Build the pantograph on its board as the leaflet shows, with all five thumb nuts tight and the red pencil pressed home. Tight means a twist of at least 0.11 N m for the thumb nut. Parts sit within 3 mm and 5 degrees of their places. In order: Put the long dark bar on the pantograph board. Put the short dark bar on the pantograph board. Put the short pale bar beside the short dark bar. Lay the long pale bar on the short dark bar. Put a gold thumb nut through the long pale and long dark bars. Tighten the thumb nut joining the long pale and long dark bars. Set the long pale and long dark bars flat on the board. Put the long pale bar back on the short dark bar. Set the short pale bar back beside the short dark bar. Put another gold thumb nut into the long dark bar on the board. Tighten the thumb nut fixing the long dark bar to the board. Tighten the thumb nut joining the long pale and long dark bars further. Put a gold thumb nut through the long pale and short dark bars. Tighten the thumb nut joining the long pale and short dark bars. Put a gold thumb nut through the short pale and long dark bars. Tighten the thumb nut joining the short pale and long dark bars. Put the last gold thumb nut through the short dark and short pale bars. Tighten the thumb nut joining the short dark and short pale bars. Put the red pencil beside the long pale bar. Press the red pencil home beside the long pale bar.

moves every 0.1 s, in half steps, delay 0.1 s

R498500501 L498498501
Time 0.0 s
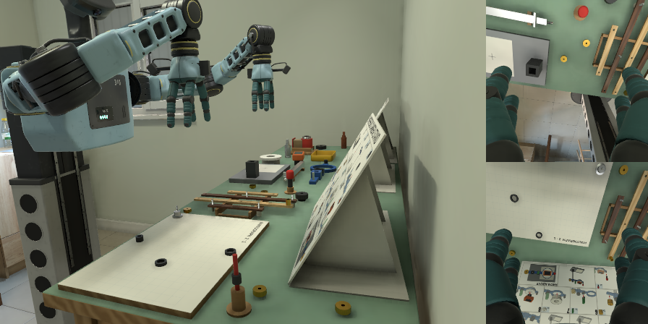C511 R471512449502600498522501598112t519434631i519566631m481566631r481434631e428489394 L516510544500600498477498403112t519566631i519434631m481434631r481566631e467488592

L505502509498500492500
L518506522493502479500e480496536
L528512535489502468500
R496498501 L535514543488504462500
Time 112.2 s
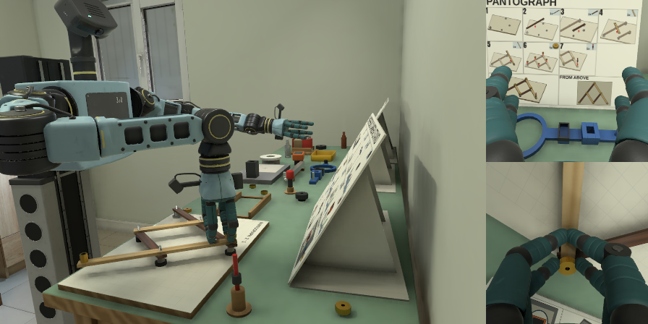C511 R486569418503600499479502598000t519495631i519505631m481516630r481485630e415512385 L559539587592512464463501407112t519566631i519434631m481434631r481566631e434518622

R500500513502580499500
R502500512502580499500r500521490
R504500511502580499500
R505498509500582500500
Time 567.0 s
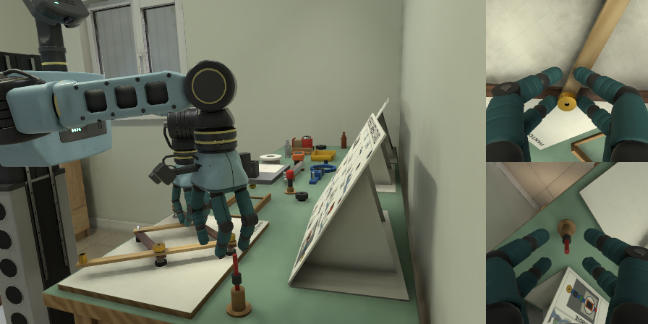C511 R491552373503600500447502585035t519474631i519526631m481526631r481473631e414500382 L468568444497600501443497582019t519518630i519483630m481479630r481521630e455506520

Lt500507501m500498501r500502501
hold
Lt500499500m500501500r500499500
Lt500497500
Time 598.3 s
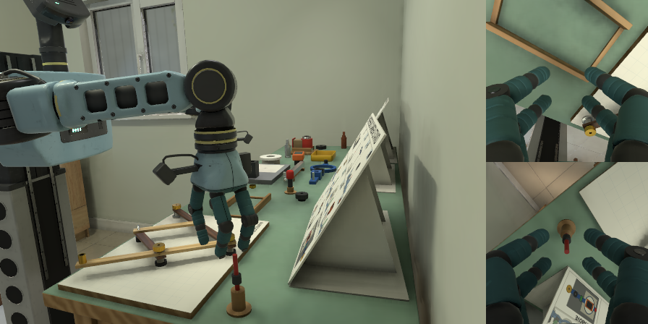C511 R490552373503600500447502585035t519474631i519526631m481526631r481473631e414500382 L482558495501600497516497401036t518526631i519474631m481474631r481526631e458506567

L514500548501450502500
L514500548501452502500
L514500548500452500500
L514500548502452499500
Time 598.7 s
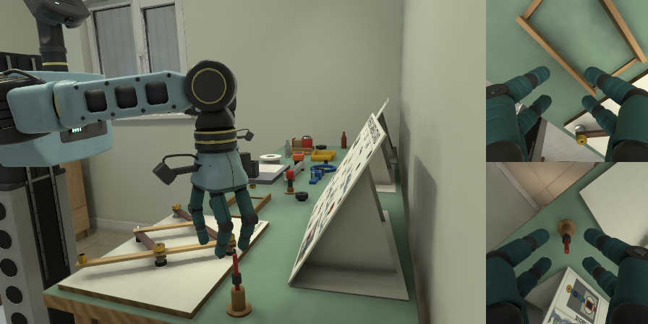C511 R490552373503600500447502585035t519474631i519526631m481526631r481473631e414500382 L484558503501600498543497410036t518526631i519474631m481474631r481526631e456506573

L514500548502450499500
L514500548500450500500
L514502548500452500500
L514502548500452500500
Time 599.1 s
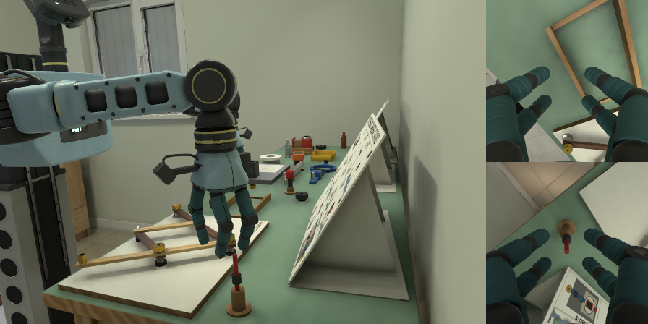C511 R490552373503600500447502585035t519474631i519526631m481526631r481473631e414500382 L487559510502600499568498426036t518526631i519474631m481474631r481526631e454506578

L512502549500452500500
L511500547500450500500
L510502545500452500500
L510502543502454499500
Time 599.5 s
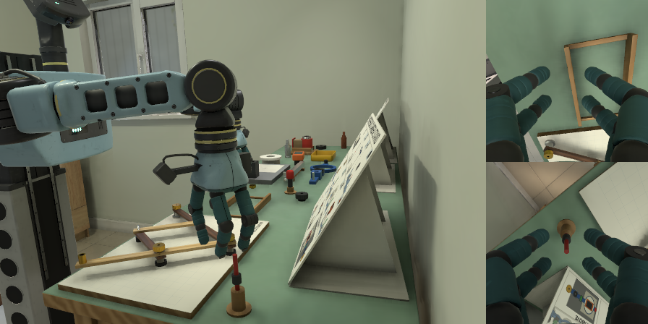C511 R490552373503600500447502585035t519474631i519526631m481526631r481473631e414500382 L489559518502600499586498448036t518526631i519474631m481474631r481526631e451506584

L506502532502468499500
hold
L499498504500494500500
L498498501
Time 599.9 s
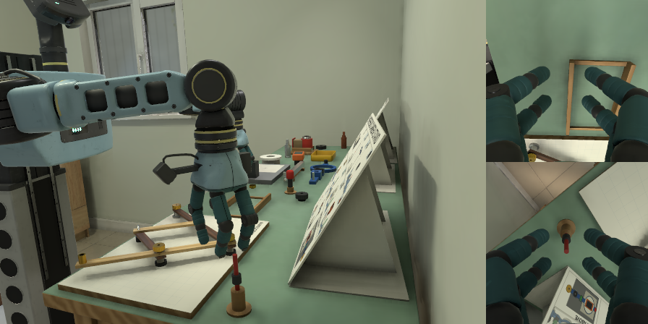C511 R490552373503600500447502585035t519474631i519526631m481526631r481473631e414500382 L490559523502600500593498464036t518526631i519474631m481474631r481526631e449506587

hold
hold
L503500516500484500500
L507502529500468500500
L511502541500456500500
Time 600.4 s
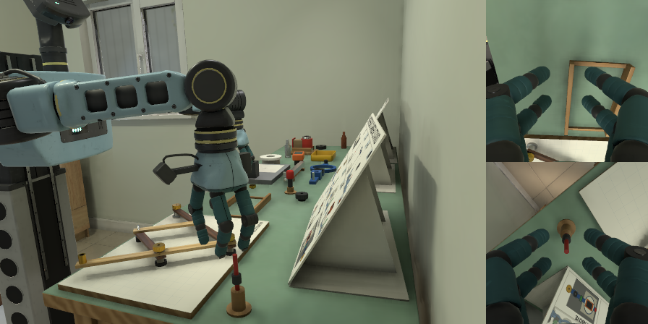C511 R490552373503600500447502585035t519474631i519526631m481526631r481473631e414500382 L490559524502600500595498469036t518526631i519474631m481474631r481526631e449506587

L512504542500452500500
L512504542500452500500
L509504541500450500500
L509504541500450500500
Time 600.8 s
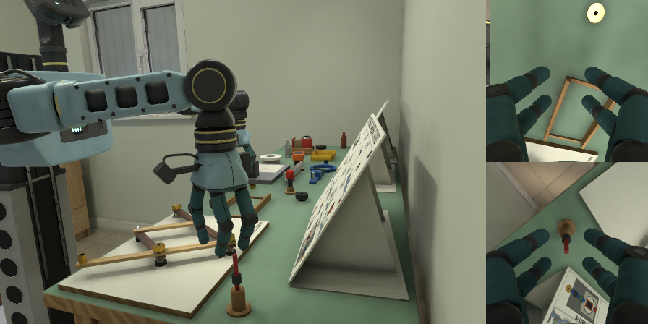C511 R490552373503600500447502585035t519474631i519526631m481526631r481473631e414500382 L493560530502600501600498496036t518526631i519474631m481474631r481526631e446506591

L510504539500450500500
L510504537500452500500
L509504535502452499500
L509504535502452499500e491494511
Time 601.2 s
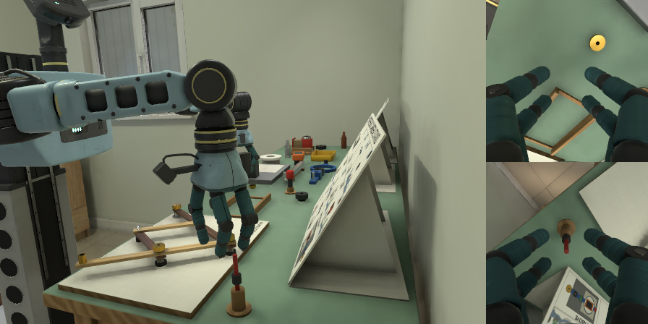C511 R490552373503600500447502585035t519474631i519526631m481526631r481473631e414500382 L495561536502600501597498525036t518526631i519474631m481474631r481526631e444506594

L509504533500452500500
L509504533500452500500
L508504531500450500500
L507504529500450500500
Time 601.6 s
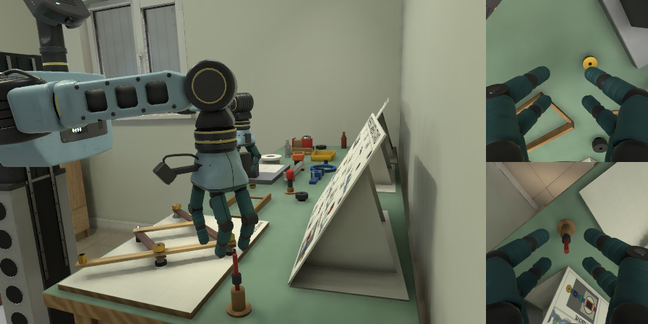C511 R490552373503600500447502585035t519474631i519526631m481526631r481473631e414500382 L497562542501600502586498551036t518526631i519474631m481474631r481526631e442506596

L507504527500450500500
L507506527500452500500
L506508525502452499500
L506510523502452499500
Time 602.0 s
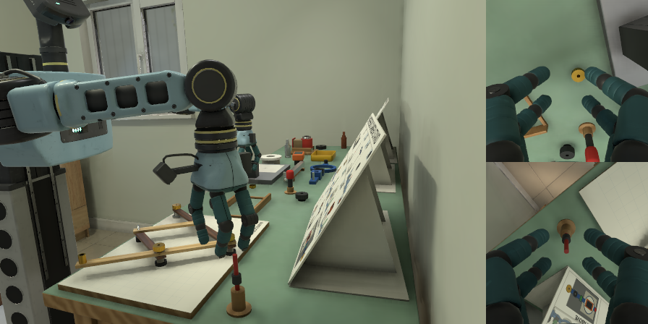C511 R490552373503600500447502585035t519474631i519526631m481526631r481473631e414500382 L499563547501600502568498574036t518526631i519474631m481474631r481526631e440506597

L505512522500454500500
L502520514500468500500
L501530508500482500500
L498538501
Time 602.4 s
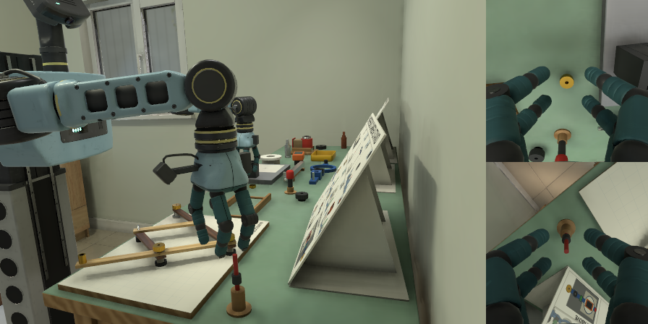C511 R490552373503600500447502585035t519474631i519526631m481526631r481473631e414500382 L500565550500600502549498587036t518526631i519474631m481474631r481526631e439506598

L497538499
L497526499
hold
hold
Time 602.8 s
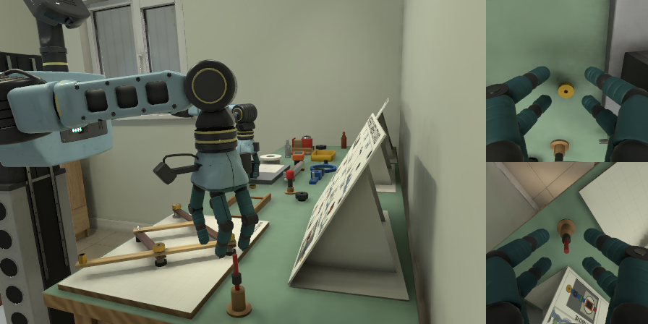C511 R491552373503600500447502585035t519474631i519526631m481526631r481473631e414500382 L500572550500600503547498588036t518526631i519474631m481474631r481526631e440508598

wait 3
L497498499
hold
hold
L499508498m500501500
L499518496i500501500r500499500
L499526498t500495499i500508498m500508498r500493498
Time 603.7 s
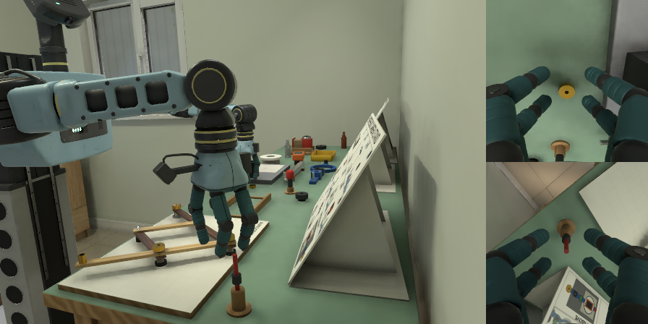C511 R490552373503600500447502585035t519474631i519526631m481526631r481473631e414500382 L500572549500600503547498588036t518526631i519474631m481474631r481526631e440508598

L499524498t500499500i500501500m500501500r500499500
L498522501t500494499i500509498m500509498r500491498
L499518503t500501501i500498501m500498501r500502501
hold
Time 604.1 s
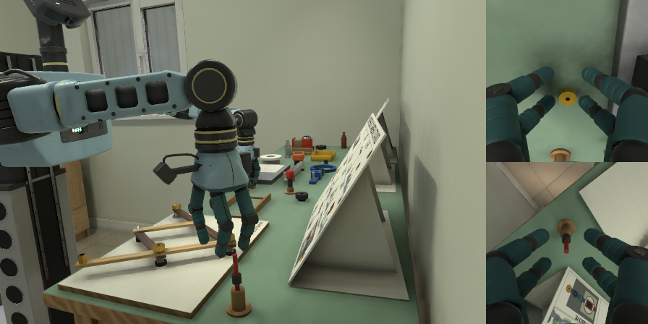C511 R491552373503600500447502585035t519474631i519526631m481526631r481473631e414500382 L500577549500600503547498588026t518522630i519480630m481480630r481520630e440510597

hold
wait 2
L498500501t500498500i500501500m500501500r500499500
L497502499t500494500i500505500m500505500r500495500
hold
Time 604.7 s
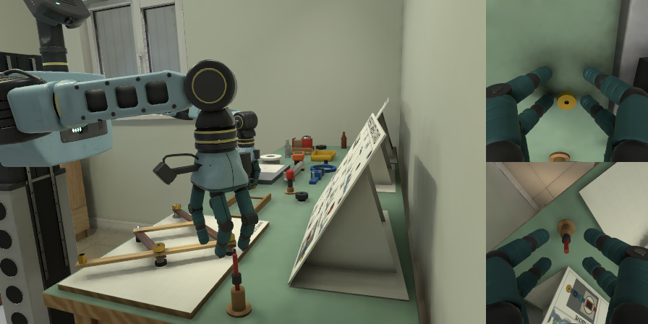C511 R490552373503600500447502585035t519474631i519526631m481526631r481473631e414500382 L500578549500600503547498588031t518524631i519477631m481476631r481524631e440510597

Lt500494500i500505500m500505500r500495500
L498500501t500494500i500505500m500505500r500495500
Lt500494500i500505500m500505500r500495500
Lt500494500i500505500m500501500r500501500
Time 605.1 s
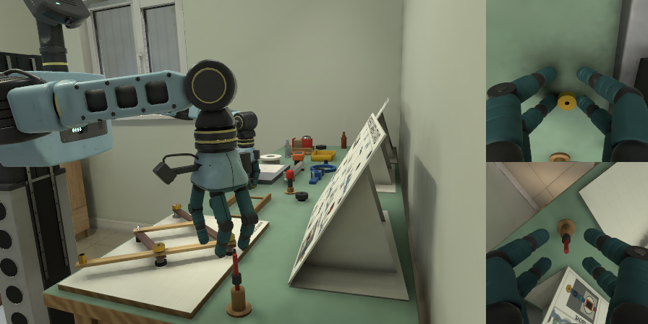C511 R490552373503600500447502585035t519474631i519526631m481526631r481473631e414500382 L500578549500600503547498588020t518518632i519482631m481481631r481519631e440510597

Lt500494500i500505500r500501500
Lt500494499i500505500
Lt500494500i500505500
Lt500495500i500505500
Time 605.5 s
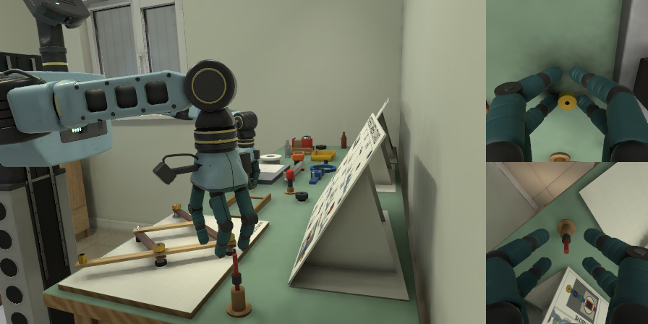C511 R490552373503600500447502585035t519474631i519526631m481526631r481473631e414500382 L500578549500600502547498588005t518509631i519488631m481482631r481519631e440510597

Li500505500
L498500501i500503500m500502500r500499500
Lt500495498i500506497m500508498r500492498
L497498499t500491495i500512494m500514495r500486495
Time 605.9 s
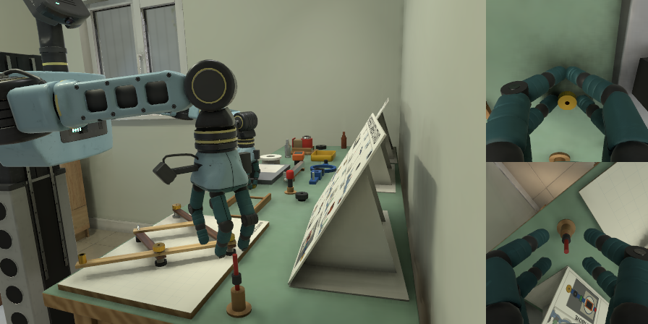C511 R490552373503600500447502585035t519474631i519526631m481526631r481473631e414500382 L500578549500600503547498588000t518506632i519492632m481482631r481519631e440510597

Lt500489494i500516491m500517493r500483493
L497496499i500515492
L498494501
L498492501
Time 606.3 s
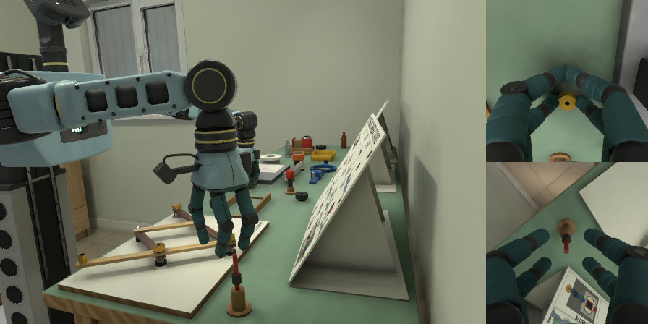C511 R491552373503600500447502585035t519474631i519526631m481526631r481473631e414500382 L500578549500600503547498588000t518504631i519493631m481484631r481517631e440510597

L498488501
L498482501
L498476501
L498476501
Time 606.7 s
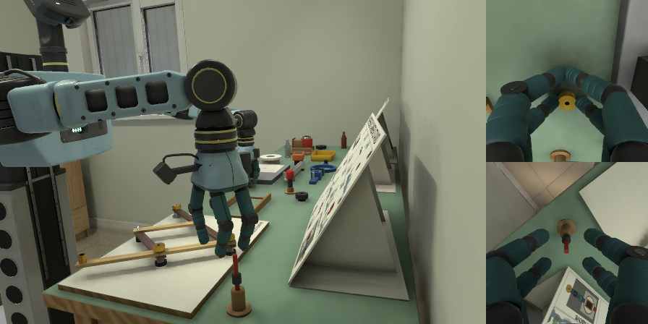C511 R490552373503600500447502585035t519474631i519526631m481526631r481473631e414500382 L500576549500600503547498588000t518504631i519493631m481484631r481517631e440510597

hold
hold
hold
hold
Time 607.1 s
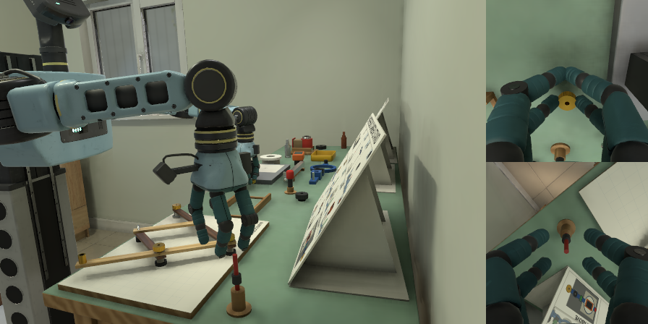C511 R490552373503600500447502585035t519474631i519526631m481526631r481473631e414500382 L500573549500600503547498588000t518504631i519493631m481484631r481517631e440509597

L495480497
L491458490
L481438475499502498500
L471434457e509478495
L466446446500502500500
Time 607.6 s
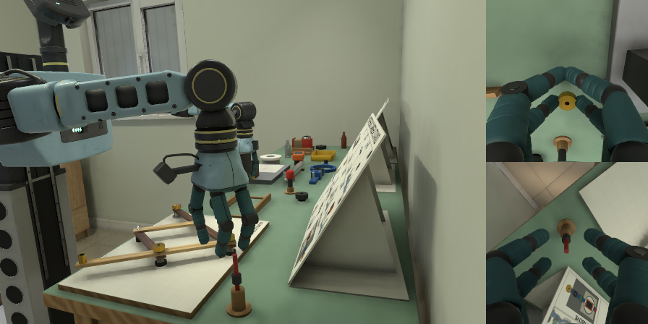C511 R491552373503600500447502585035t519474631i519526631m481526631r481473631e414500382 L499568548500600502547498588000t518504631i519493631m481484631r481517631e440508598

L465460444501502502500
L464474447
L464482447500502500500
L456488436500504500500
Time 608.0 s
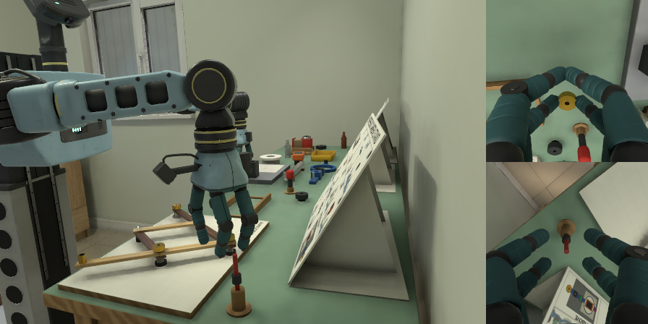C511 R490552373503600500447502585035t519474631i519526631m481526631r481473631e414500382 L494560538500600503548497588000t518504631i519493631m481484631r481517631e441505596

L449494426
L444498419498504501500
L443500415498504501500
L445500415498504501500
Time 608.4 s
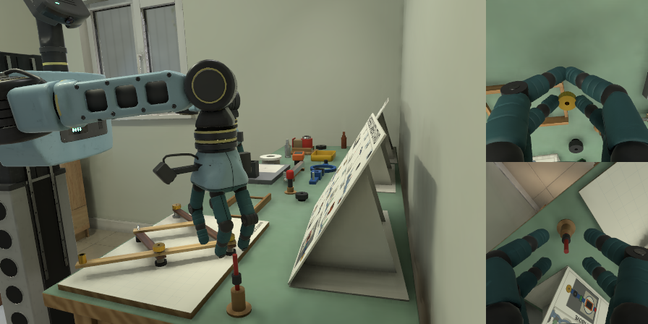C511 R490552373503600500447502585035t519474631i519526631m481526631r481473631e414500382 L487559528501600503550497587000t518504631i519493631m481484631r481517631e445506593

L445498415
L445498415500504500500
L443498415
L443498415498504501500
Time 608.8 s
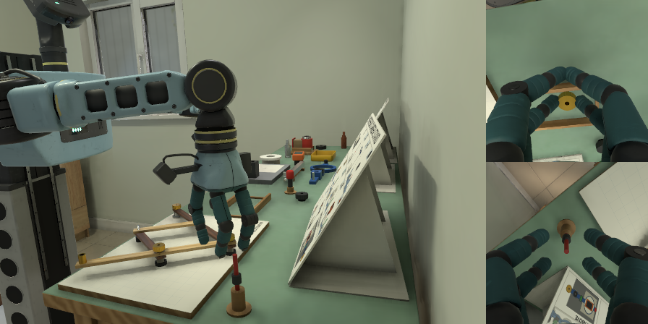C511 R490552373503600500447502585035t519474631i519526631m481526631r481473631e414500382 L478559512501600503551497586000t518504631i519493631m481484631r481517631e450508585

L443498415498504501500
L446496417498504501500
L446496419
L446498419498504501500e521500424
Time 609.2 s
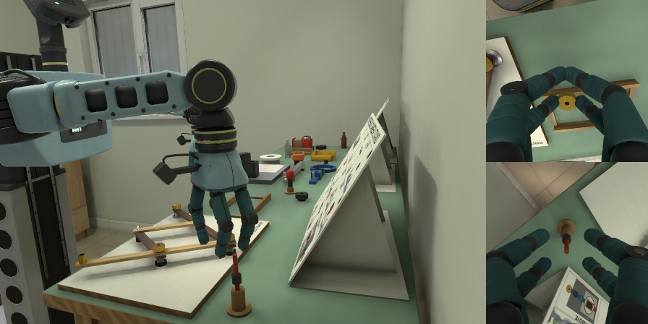C511 R490552373503600500447502585035t519474631i519526631m481526631r481473631e414500382 L468559497501600503553497584000t518504631i519493631m481484631r481517631e455510574

L444500419498504501500
L444500417498504501500
L444500419500504500500
L444498419500504500500
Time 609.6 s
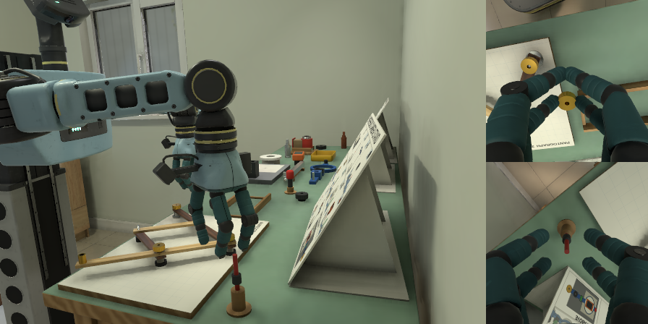C511 R490552373503600500447502585035t519474631i519526631m481526631r481473631e414500382 L460559483501600503555497583000t518504631i519493631m481484631r481517631e459510560

L444498417498504501500
L444498417498504501500
L444498417
L444498417497504499500
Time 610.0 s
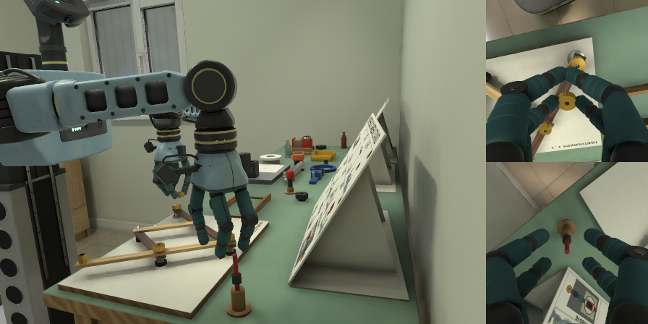C511 R490552373503600500447502585035t519474631i519526631m481526631r481473631e414500382 L451559468500600503557497582000t518504631i519493631m481484631r481517631e460511545

L444498419497504499500
L449500428
L454502437
L459504444498502501500
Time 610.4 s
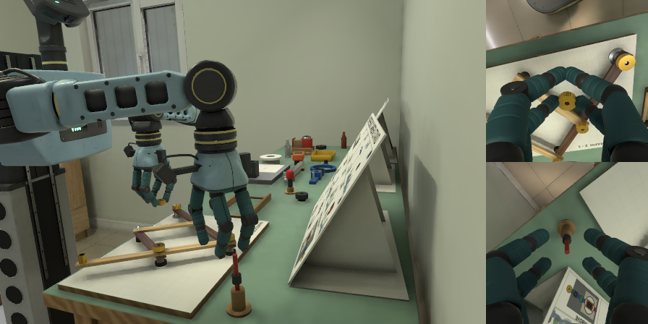C511 R490552373503600500447502585035t519474631i519526631m481526631r481473631e414500382 L442559454501600503559497581000t518504631i519493631m481484631r481517631e457511530

L461504445498504501500
L464508447
L468512452
L477510468
